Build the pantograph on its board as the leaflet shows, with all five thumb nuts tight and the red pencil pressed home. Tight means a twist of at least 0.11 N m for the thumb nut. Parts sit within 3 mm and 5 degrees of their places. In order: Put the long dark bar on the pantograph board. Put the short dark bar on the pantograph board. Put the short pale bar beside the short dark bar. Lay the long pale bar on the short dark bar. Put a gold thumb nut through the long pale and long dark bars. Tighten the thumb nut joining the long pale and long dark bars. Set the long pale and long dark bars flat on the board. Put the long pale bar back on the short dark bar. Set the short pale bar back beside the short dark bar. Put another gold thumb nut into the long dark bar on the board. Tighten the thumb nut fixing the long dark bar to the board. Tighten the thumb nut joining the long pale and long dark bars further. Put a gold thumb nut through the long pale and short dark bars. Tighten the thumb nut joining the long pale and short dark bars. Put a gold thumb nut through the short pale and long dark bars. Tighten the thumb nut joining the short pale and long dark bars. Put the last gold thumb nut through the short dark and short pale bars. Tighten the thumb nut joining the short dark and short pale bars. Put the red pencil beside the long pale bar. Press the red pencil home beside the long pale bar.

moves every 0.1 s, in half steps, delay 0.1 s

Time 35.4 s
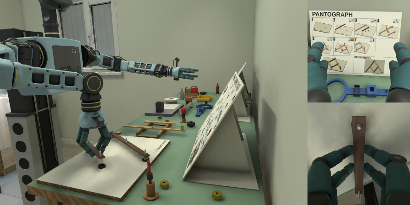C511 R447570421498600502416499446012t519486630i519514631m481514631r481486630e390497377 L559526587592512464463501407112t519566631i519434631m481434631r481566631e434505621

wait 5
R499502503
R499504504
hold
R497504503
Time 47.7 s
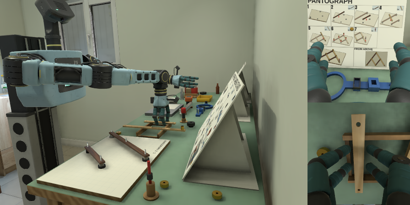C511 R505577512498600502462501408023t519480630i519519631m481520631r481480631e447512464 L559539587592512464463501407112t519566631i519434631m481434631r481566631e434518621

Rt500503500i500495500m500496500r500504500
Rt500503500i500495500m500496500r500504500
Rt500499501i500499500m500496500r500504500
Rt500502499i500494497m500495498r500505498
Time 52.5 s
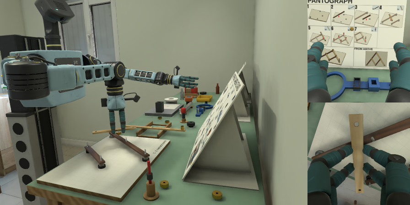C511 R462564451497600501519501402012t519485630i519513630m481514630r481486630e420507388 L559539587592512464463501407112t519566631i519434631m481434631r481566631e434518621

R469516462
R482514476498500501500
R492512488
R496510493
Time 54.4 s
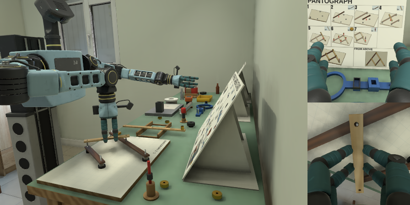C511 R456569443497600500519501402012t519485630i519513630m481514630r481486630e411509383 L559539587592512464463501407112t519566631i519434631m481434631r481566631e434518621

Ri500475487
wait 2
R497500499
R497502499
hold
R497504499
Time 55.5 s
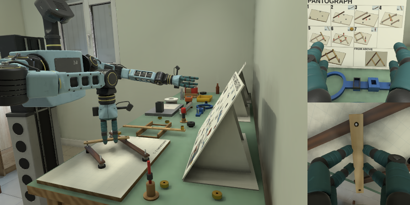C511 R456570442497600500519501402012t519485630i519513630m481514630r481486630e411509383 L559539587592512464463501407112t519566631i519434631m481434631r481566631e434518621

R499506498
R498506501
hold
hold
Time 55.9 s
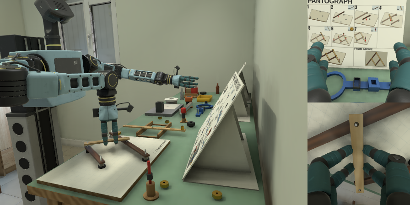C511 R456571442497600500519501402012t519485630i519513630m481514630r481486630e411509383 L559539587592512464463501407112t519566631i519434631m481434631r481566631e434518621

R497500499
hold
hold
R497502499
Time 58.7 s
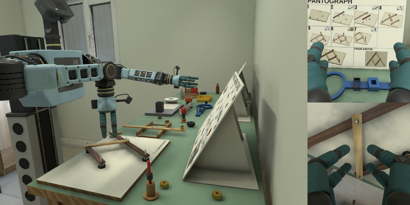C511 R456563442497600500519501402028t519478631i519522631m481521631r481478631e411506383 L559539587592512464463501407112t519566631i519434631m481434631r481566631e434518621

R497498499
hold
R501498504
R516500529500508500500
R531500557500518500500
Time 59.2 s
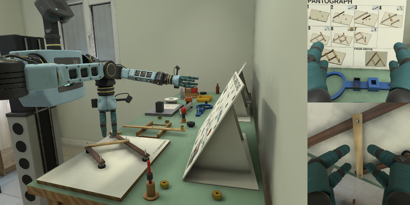C511 R456562443497600500519501402028t519478631i519522631m481521631r481478631e411506383 L559539587592512464463501407112t519566631i519434631m481434631r481566631e434518621

R541502581502526499500
R546502590501528497500
R544502591501528497500
R543500587499528498500
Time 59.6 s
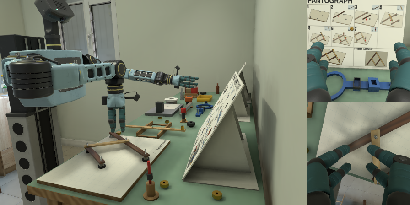C511 R463563456497600501505501400028t519478631i519522631m481521631r481478631e423507390 L559539587592512464463501407112t519566631i519434631m481434631r481566631e434518621

R543502587502528499500
R545502586502528499500
R546502590501528497500e562498579
R546502590501528497500
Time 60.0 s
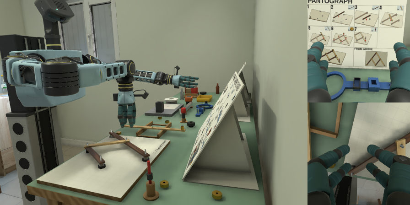C511 R471563471496600501488501401028t519478631i519522631m481521631r481478631e435508402 L559539587592512464463501407112t519566631i519434631m481434631r481566631e434518621

R547502592501528497500
R546504588501528497500
R539512574501524497500
R529524558501520497500
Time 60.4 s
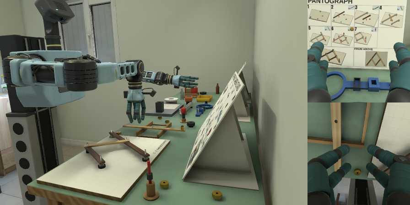C511 R478564487497600502473501404028t519478631i519522631m481521631r481478631e445508417 L559539587592512464463501407112t519566631i519434631m481434631r481566631e434518621

R523532545501516497500
R519534540501514497500
R514524529501510497500
hold
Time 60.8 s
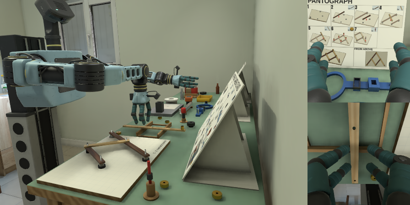C511 R483569495497600502463501407028t519478631i519522631m481521631r481478631e448510427 L559539587592512464463501407112t519566631i519434631m481434631r481566631e434518621

hold
L495498497
hold
hold
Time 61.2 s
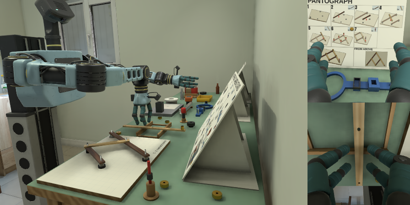C511 R483570497498600502462501408028t519478631i519522631m481521631r481478631e448510429 L559539587592512464463501407112t519566631i519434631m481434631r481566631e434518621

R495510497
R493518498
R491526499
R491528499
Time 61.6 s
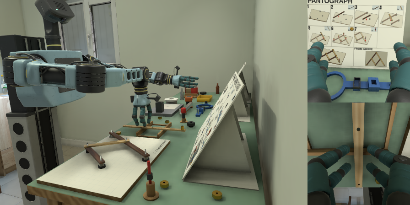C511 R483572497498600502462501407028t519478631i519522631m481521631r481478631e448511429 L559539587592512464463501407112t519566631i519434631m481434631r481566631e434518621

R494526500
R496524499
hold
R497508499
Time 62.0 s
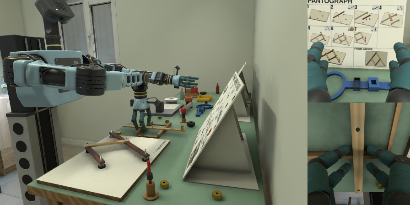C511 R482576497498600502462501408028t519478631i519522631m481521631r481478631e448513429 L559539587592512464463501407112t519566631i519434631m481434631r481566631e434518621

hold
hold
hold
Rt500505500i500496500m500496500r500504500
hold
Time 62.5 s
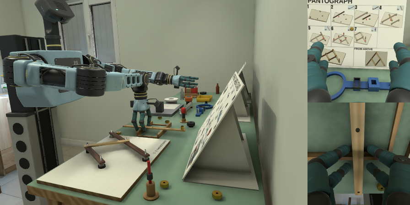C511 R482577497498600502462502407028t519478631i519522631m481521631r481478631e448514429 L559539587592512464463501407112t519566631i519434631m481434631r481566631e434518621

Rt500505500i500496500
Rt500505500i500496500m500496500r500504500
Rt500505500i500496500
Rt500502500i500496500m500496500r500504500
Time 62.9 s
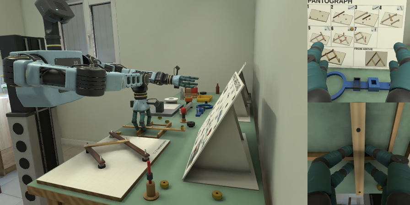C511 R482577497498600502462502407016t519485631i519517631m481517631r481483631e448514429 L559539587592512464463501407112t519566631i519434631m481434631r481566631e434518621

Rt500499500i500501500m500499501r500504501
Rt500502499i500498499m500499500r500501500
Rt500512495i500483493m500485494r500514494
Rt500522490i500469484m500470484r500528484
Rt500526485i500462475m500463475r500536476
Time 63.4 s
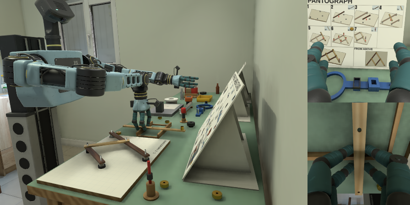C511 R482577497498600502462502407013t519487630i519515631m481515631r481486631e448514429 L559539587592512464463501407112t519566631i519434631m481434631r481566631e434518621

Rt500525486
Rm500464476
R497494499
R497486499
R497472497
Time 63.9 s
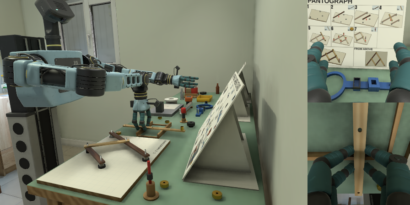C511 R482577497498600502462502407011t519488630i519515631m481514630r481487630e448514429 L559539587592512464463501407112t519566631i519434631m481434631r481566631e434518621

R498454494
R498438492
R495430491
R495440491
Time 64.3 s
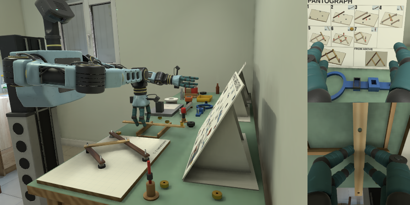C511 R482570496498600503462502408011t519488630i519515631m481514630r481487630e448511428 L559539587592512464463501407112t519566631i519434631m481434631r481566631e434518621

R496462495
hold
hold
hold
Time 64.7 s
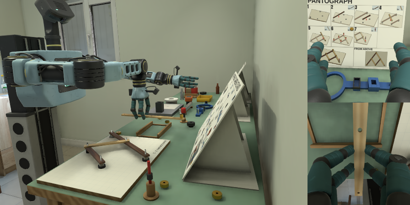C511 R482563495498600503462502408011t519488630i519515631m481514630r481487630e448507427 L559539587592512464463501407112t519566631i519434631m481434631r481566631e434518621

hold
R492500482500516500500
R488500464500532500500
R486500452500544500500
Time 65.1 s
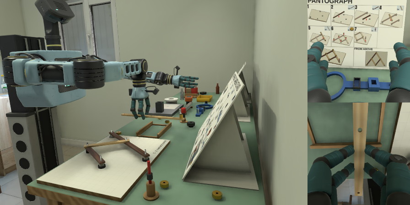C511 R482563495498600502461502408011t519488630i519515631m481514630r481487630e448507427 L559539587592512464463501407112t519566631i519434631m481434631r481566631e434518621

R485500448500546500500
R488498449498548501500
R488498449498548501500
R488498449498548501500
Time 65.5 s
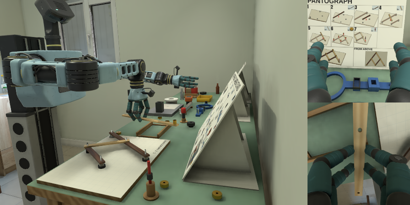C511 R479563486499600503435502424011t519488630i519515631m481514630r481487630e445508419 L559539587592512464463501407112t519566631i519434631m481434631r481566631e434518621

R488498449500546500500
R485498448500546500500
R485498448500548500500t500523487m500464475
R485498448500548500500
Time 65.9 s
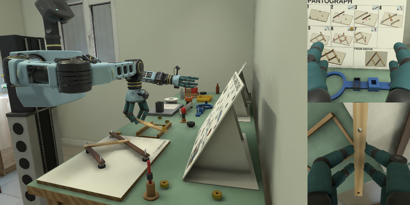C511 R478563478500600503417502444011t519488630i519515631m481514630r481487630e442508412 L559539587592512464463501407112t519566631i519434631m481434631r481566631e434518621

R486498450498548501500
R488498449498546501500
R488498449498546501500
R486500450500546500500
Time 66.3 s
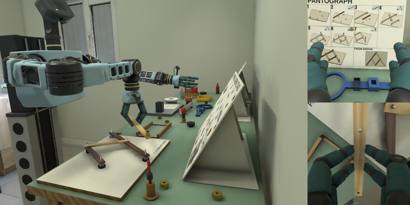C511 R476562470501600503405502469011t519488630i519515631m481514630r481487630e437508405 L559539587592512464463501407112t519566631i519434631m481434631r481566631e434518621

R486500450500548500500
R486502450500548500500
R487502447500548500500
R488502449500546500500
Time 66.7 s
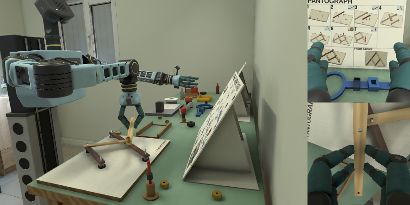C511 R474563462502600502400502497011t519488630i519515631m481514630r481487630e432508399 L559539587592512464463501407112t519566631i519434631m481434631r481566631e434518621

R488500449501546502500
R486500450501546502500
R486500450500548500500
R486500450498548501500
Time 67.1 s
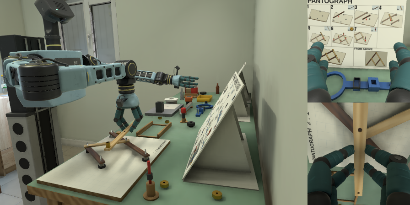C511 R473563454502600502403501524011t519488630i519515631m481514630r481487630e427509393 L559539587592512464463501407112t519566631i519434631m481434631r481566631e434518621

R486498450498548501500
R487498447498548501500
R487498447500546500500
R487500447500546500500t500523488
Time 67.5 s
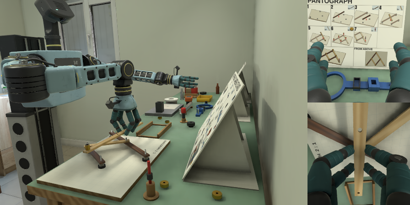C511 R471563445503600501414502551011t519488630i519515631m481514630r481487630e420509388 L559539587592512464463501407112t519566631i519434631m481434631r481566631e434518621

R486500450500546500500
R488500449500548500500
R488498449500548500500
R487500447500548500500
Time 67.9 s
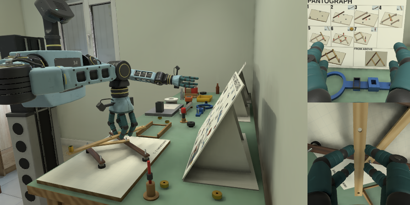C511 R470563437503600501431502572011t519488630i519515631m481514630r481487630e414508384 L559539587592512464463501407112t519566631i519434631m481434631r481566631e434518621

R487500447498546501500e465490484
R488500449498546501500
R488500451500546500500
R486500452500548500500
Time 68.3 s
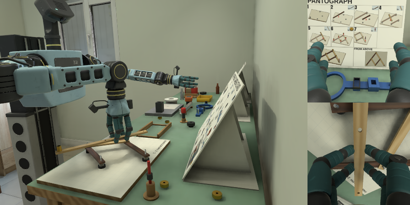C511 R469563428503600500453502588011t519488630i519515631m481514630r481487630e408507381 L559539587592512464463501407112t519566631i519434631m481434631r481566631e434518621

R487498454500546500500
R489498466498532501500
hold
hold
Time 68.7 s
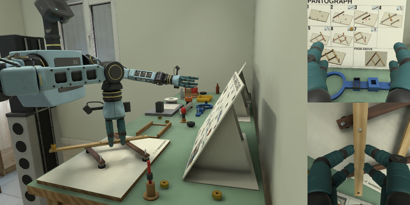C511 R467563421503600499475502597011t519488630i519515631m481514630r481487630e402507379 L559539586592512464463501407112t519566631i519434631m481434631r481566631e434518621

hold
R498498501500500500500
hold
R500502494
R501510483
R503518472t500522489i500462475
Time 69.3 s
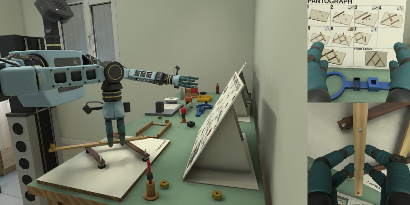C511 R467563420503600499476502597011t519488630i519515631m481514630r481487630e402507379 L559539587592512464463501407112t519566631i519434631m481434631r481566631e434518621

R503522465502500499500
R502520468
R501516477
R500512487
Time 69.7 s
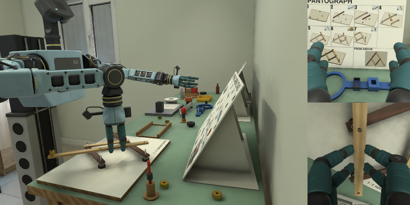C511 R468566416502600499476501597011t519487630i519515631m481514630r481487630e400507379 L559539587592512464463501407112t519566631i519434631m481434631r481566631e434518621

R500512494
R499510496
R499506496
hold
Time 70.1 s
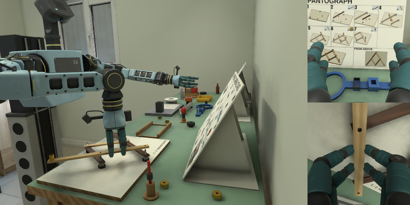C511 R469569414503600499476501597011t519487630i519515631m481514630r481487630e399508379 L559539587592512464463501407112t519566631i519434631m481434631r481566631e434518621

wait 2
R498500501
R498502501
hold
R497504499
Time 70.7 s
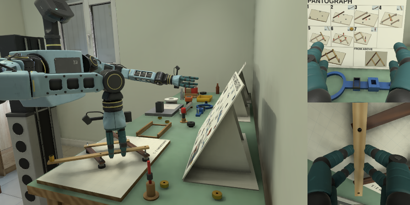C511 R469569414503600499476501597011t519487630i519515631m481514630r481487630e399508379 L559539587592512464463501407112t519566631i519434631m481434631r481566631e434518621

R497506499
R497506499
R498506501
R498506501
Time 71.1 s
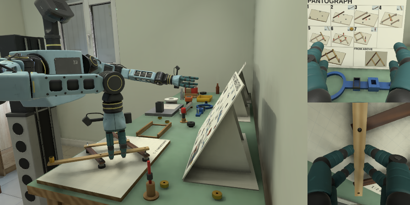C511 R469570414503600499476501597011t519487630i519515631m481514630r481487630e399508379 L559539587592512464463501407112t519566631i519434631m481434631r481566631e434518621

R498508501
R498506501
hold
hold
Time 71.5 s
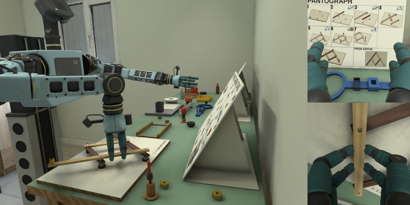C511 R469571414503600499476501597011t519487630i519515631m481514630r481487630e399509379 L559539587592512464463501407112t519566631i519434631m481434631r481566631e434518621

hold
R498504501
R498506501
R497508499
R497508499
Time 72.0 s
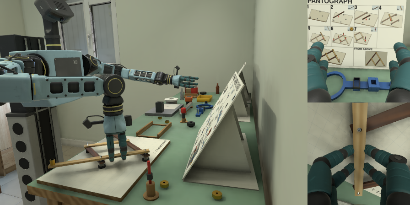C511 R469572414503600499476501597011t519487630i519515631m481514630r481487630e400509379 L559539587592512464463501407112t519566631i519434631m481434631r481566631e434518621

R497510499
R498510501
hold
hold
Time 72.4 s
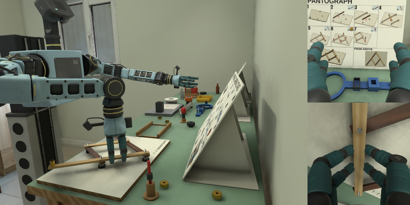C511 R468574414503600499476501597011t519487630i519515630m481514630r481487630e400509379 L559539587592512464463501407112t519566631i519434631m481434631r481566631e434518621

hold
Rt500517493i500470483m500471483r500528484
Rt500506498i500489496m500489496r500510496
Rt500499500i500501500m500501500r500499500
Rt500497500i500503500m500503500r500497500
Rt500496500i500505500m500505500r500496500
Rt500493500i500506500m500506500r500494500
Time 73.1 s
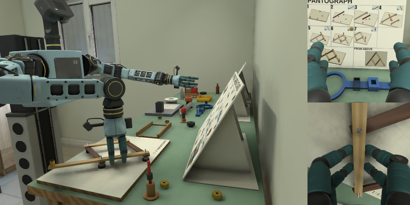C511 R469574414503600499476501597017t519484631i519517631m481516630r481484630e400510379 L559539587592512464463501407112t519566631i519434631m481434631r481566631e434518621

R497498499t500495500i500504500
hold
hold
hold
R500464500t500499500
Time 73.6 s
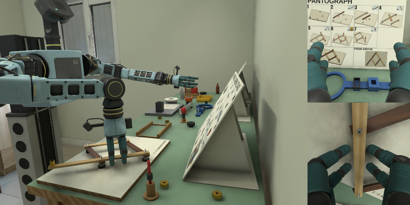C511 R468574414503600499476501597027t519479631i519522631m481522631r481478630e400510379 L559539587592512464463501407112t519566631i519434631m481434631r481566631e434518621

R500432500
R503418497
R506428492
R511438488
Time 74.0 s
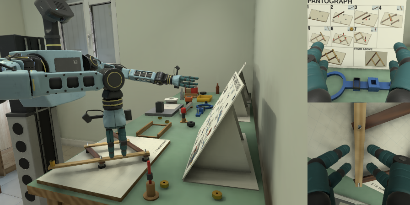C511 R469566414503600499476501597028t519478631i519522631m481522631r481478630e399508379 L559539587592512464463501407112t519566631i519434631m481434631r481566631e434518621

R511442488
R508460491
hold
R499494498
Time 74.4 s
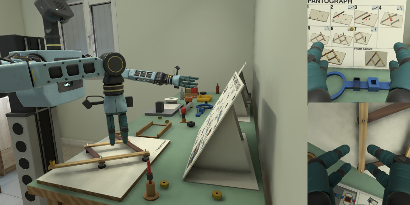C511 R471556412503600500476501597028t519478631i519522631m481522631r481478630e401505379 L559539587592512464463501407112t519566631i519434631m481434631r481566631e434518621

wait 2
Rt500498501i500503501m500502501r500498501
Rt500487504i500513504m500513504r500487504
Rt500475504i500529504m500529504r500472504
Rt500466500i500537500m500537500r500463500
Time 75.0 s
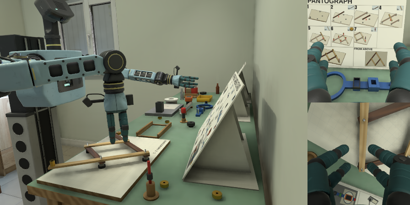C511 R471555412503600499476501597036t519474632i519525632m481525632r481475632e401505379 L559539587592512464463501407112t519566631i519434631m481434631r481566631e434518621

Rt500469497i500532497m500532497r500468497
Rt500481496i500520496
hold
hold
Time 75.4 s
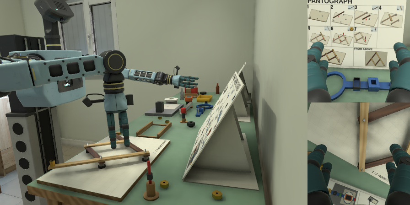C511 R471556412503600499476501597106t519438633i519560633m481560633r481440633e401505379 L559539587592512464463501407112t519566631i519434631m481434631r481566631e434518621

hold
R503498497500484500500t500503501i500496501m500496501r500504501
R508496493500468500500t500510503i500485504m500486504r500514504
R511494490500456500500t500504502i500494502m500495502r500505502
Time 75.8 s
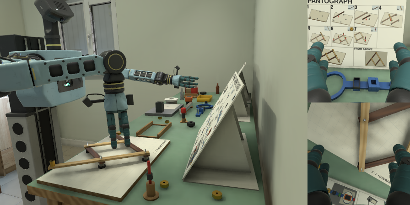C511 R471555411503600500472501596112t519436632i519564632m481563632r481437632e401505379 L559539587592512464463501407112t519566631i519434631m481434631r481566631e434518621

R513494487500454500500t500511502i500482503m500482503r500518503
R511496488500454500500t500499498i500503497m500503497r500497497e509492501
R513496487500454500500
R513496487500452500500t500498497i500506496m500506496r500494496
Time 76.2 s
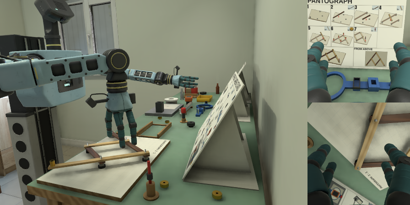C511 R473555410502600500448501585095t519443633i519554634m481554634r481446634e403505379 L559539587592512464463501407112t519566631i519434631m481434631r481566631e434518621

R513496487500452500500t500503500i500496500m500497500r500504500
R513496487499452498500t500515502i500478502m500478502r500522502
R513494489499454498500t500504500i500497500m500496500r500504500
R513494489499454498500i500501499r500499499
